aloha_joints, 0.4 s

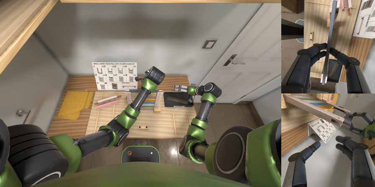R joints 28 4 101 34 -90 -110, 536 -250 342, 33 88 -34, -33 45 83, 39, tips 0 -29 145, 12 28 146, -12 27 146. L joints -38 20 100 -30 -95 -154, 512 -26 367, -8 20 -98, 100 4 -7, 3, tips 0 10 144, 12 -9 146, -12 -10 146. Torso joints 834. Base. Head 0 60. Camera 100 -2 1042, 49 0 -87, 0 -100 0
[-0.663, 0.340, 1.746, -0.531, -1.659, -2.683, 0.02, 0.000, 0.010, 0.144, 0.012, -0.009, 0.146, -0.012, -0.010, 0.146, 0.494, 0.075, 1.764, 0.594, -1.565, -1.924, 0.31, 0.000, -0.029, 0.145, 0.012, 0.028, 0.146, -0.012, 0.027, 0.146, 0.834, 0.000, 0.000, 0.000, 0.000, 1.052]

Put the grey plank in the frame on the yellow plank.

[-0.654, 0.289, 1.593, -0.512, -1.489, -2.588, 0.00, 0.000, 0.000, 0.140, 0.012, 0.000, 0.142, -0.012, -0.001, 0.142, 0.494, 0.075, 1.764, 0.595, -1.565, -1.924, 0.31, 0.000, -0.029, 0.146, 0.012, 0.028, 0.147, -0.012, 0.028, 0.147, 0.834, 0.000, 0.000, 0.000, 0.001, 1.052]
